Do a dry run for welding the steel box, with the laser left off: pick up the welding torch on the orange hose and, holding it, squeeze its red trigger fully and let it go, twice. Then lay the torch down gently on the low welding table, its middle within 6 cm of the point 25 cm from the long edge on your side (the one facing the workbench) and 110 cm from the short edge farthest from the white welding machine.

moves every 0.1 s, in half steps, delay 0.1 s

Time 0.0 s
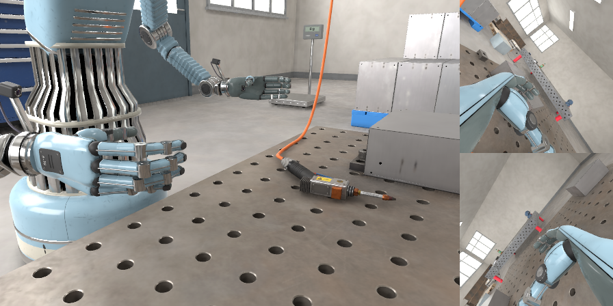C517 R468533371573499568568503427108t516523626i525655627m507655627r489656622l472656603e357499405 L530529525520494402402500480108t516477626i525345627m507345627r489344622l472344603e431487580

hold
Ri499500500m500498500
Ri497500500m499478502r500488503l500497502
Ri494500500m498444491r499453501l502470515
Ri493500500m500428471r500421477l507429508
Rm502441455r501426450l509413472
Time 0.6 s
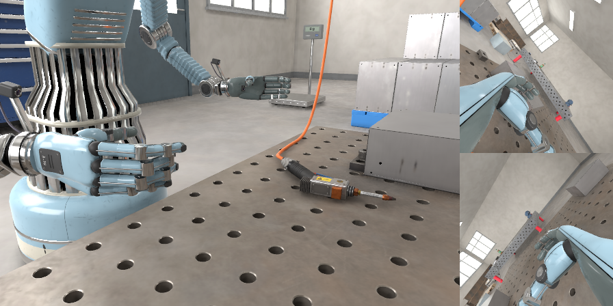C517 R468533371573499568568503427088t516523626i519655627m505599618r488605621l475621618e357499405 L530529525520494402402500480108t516477626i525345627m507345627r489344622l472344603e431487580

Ri497500500r501458453l504441448
Rr501488477l502478458
Rt500499500m500498495r501499496l501497482
Rm500499498r501499497l502500497
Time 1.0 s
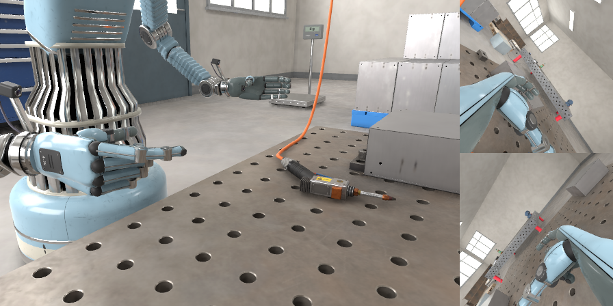C517 R468533371573499568568503427073t516523627i516655627m507569583r490564576l479560568e357499405 L530529525520494402402500480108t516477626i525345627m507345627r489344622l472344603e431487580

Rt500500499r501499497l502500497
R500500500497500499500t500501500i500498500l501500497 L501502497503502501500t500499500i500501500r500501500l500501501
R496500500490498498500r500499497 L506510489510506507500t500497501i500502501m500501500
R491500500482496499500t500504500i500497500r500500498l501500498 L510520480516510510500t500497500i500504500m500504500r500503500l500502502
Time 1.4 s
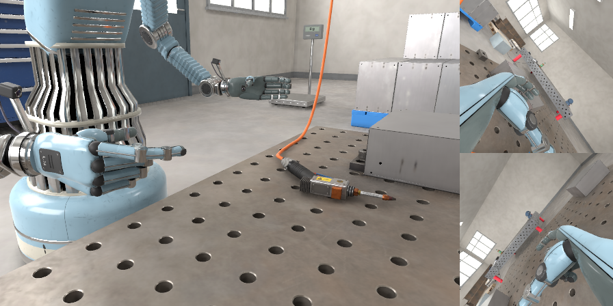C517 R468534371572501569569500428072t516523627i516654627m507569582r491563573l479560565e357499405 L530530524518498402402498482108t516476627i525346627m507345627r489345622l472345604e432486581

R489498501475494498500i500498500l501500498 L514528474522512514500t500495501i500504501m500502500r500503500
R487498501471492498500t500504500i500496500 L519532469527514516500t500497499i500504499m500505500r500505500l500502502
R485500500470492496500t500501500i500497501 L519534465530514517500t500498500i500502500m500502500
R485500500470492496500t500506501i500490503m500500497r500500497l501500497 L520538462532510516500t500493501i500505502m500504501r500505500l500504501
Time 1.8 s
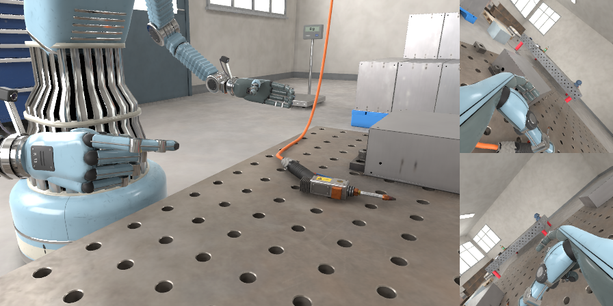C517 R465534371569516571572484433066t516527627i516650627m507569582r491563572l480560563e357499404 L534538517507518402401489491105t516472627i525351627m506350627r489350622l472347606e440484584

R487498501470492496500t500503500i500495501m500500499r500500499l500501499 L521540459535506513500t500498502i500503500m500504500
R487498501468492497500t500507501i500489502m500499496r499500497l501500497 L521542459536504510500t500497501i500504499m500505500r500505500l500504499
R486500502468492497500t500501501i500501498m500500502r499500502l500500501 L521544455536502505500t500497499m500504500l500503499
R486500502471492498500t500502501i500500498l501500501 L519546451537498503500t500495499i500504500m500505500r500505500l500505500
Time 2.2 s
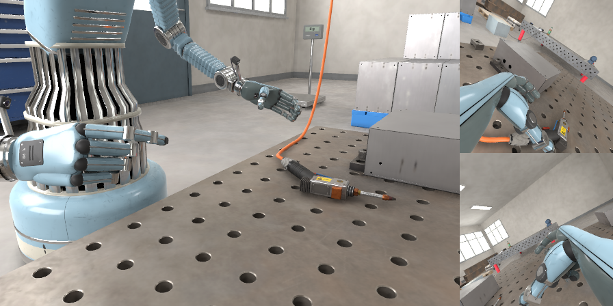C517 R462535371565532569576467443056t516532628i516640629m507568579r490563570l479560561e358499403 L538549508501544410402484491096t516467628i525355627m506355627r489355622l472353606e444490579

R486498502471492498500t500505501i500501499m500501502r500500502 L520548449537494498500t500497499i500505500m500505500r500504500l500504500
R486500502470490496500t500507501i500492501m500500497r500500497l501500498 L520552449534492493500t500492499i500505500m500505500r500505500l500505500
R486500502470490496500t500504499i500498500m500501500r500501500l501500500 L520554449531488486500t500497499i500505500m500505500r500505500l500504500
R488500503472492497500m500500501r500500501 L516548453526486484500t500498500i500504500m500504500
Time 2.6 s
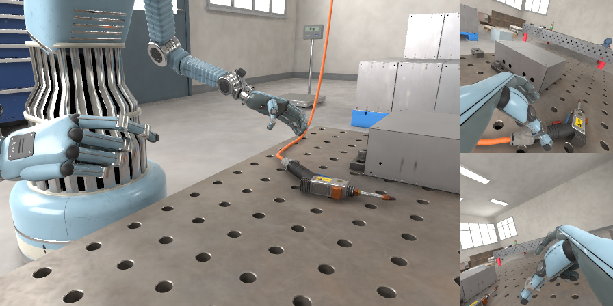C517 R458536371562546564578454458050t516537629i516637629m507569579r491563570l479561561e358498402 L543561497510565425402493481084t516461627i525361627m506361627r489361622l472359606e439507558

R493500503484496499500 L506530471515492491500t500499500i500501500m500501500e486530432
Rt500502501i500493500m500499499r500500499l501500499 Lt500495501i500503501m500501500e509502500
Rt500508502i501483501m500499496r500499496l501500496 Lt500497500i500501500e516492526
R500500500t500498499i500499500m500500501r499500500l501500500 L498500501t500497500i500504500m500502500e520488528
